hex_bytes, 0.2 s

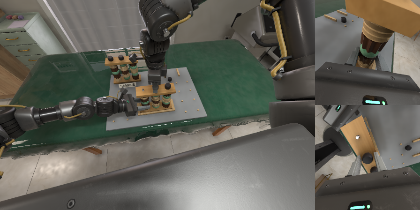R -9 402 356, 0 100 0, 4 0 100, 38. L -63 529 349, 83 41 37, 40 0 -92, 45. Camera 598, 0 84 54, 100 0 0

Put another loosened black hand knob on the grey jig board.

8017FD80A802805D35A7D800800800800800800AF4
